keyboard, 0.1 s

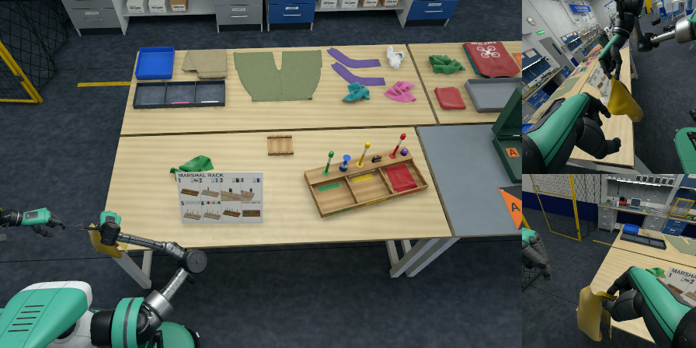R -639 1343 595, -50 87 -3, -5 0 100, 0, tips 15 42 123, 17 54 124, 7 45 63, -10 43 56, -22 42 51. L -813 1342 578, 25 96 -10, -88 18 -45, 27, tips 15 -18 124, 15 -76 125, 6 -44 74, -10 -40 66, -21 -39 60. Base. Camera 1725, 0 84 53, 100 0 0

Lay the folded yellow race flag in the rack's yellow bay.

L> a1 f3 w1 k2 q3 l1 x1
